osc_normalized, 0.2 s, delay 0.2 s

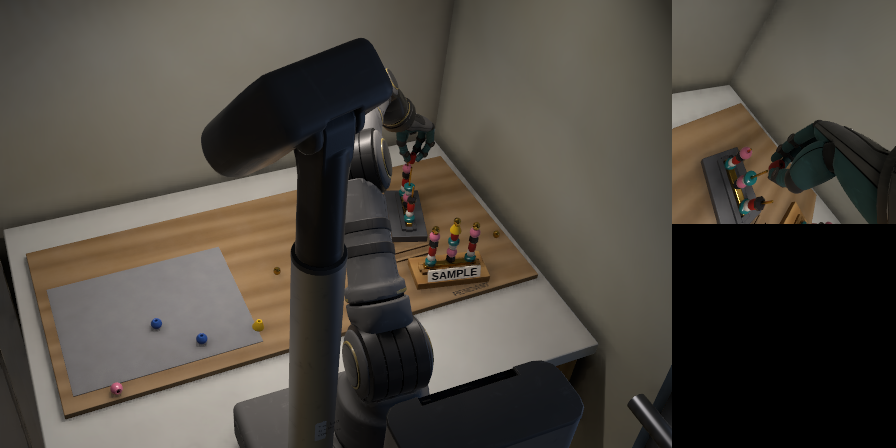R 545 -283 170, 1 0 -100, 12 -99 1, 6, tips 13 29 104, 20 47 105, 6 48 105. Base. Camera -589 386 1160, 68 -31 -67, -38 -92 5

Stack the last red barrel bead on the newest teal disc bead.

[-0.009, -0.017, -0.020, 0.000, 0.000, 0.000, 1.00, 0.000, -0.009, 0.003, 0.000, 0.000, 0.000, 0.000, 0.000, 0.000, 0.000, 0.000, 0.000]
